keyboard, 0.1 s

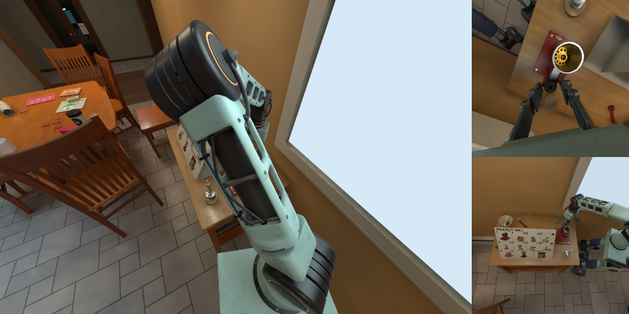R 74 534 488, 0 100 0, -93 0 36, 41. Base. Head -8 48. Camera 699, 0 74 67, 100 0 0

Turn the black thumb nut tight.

> q12
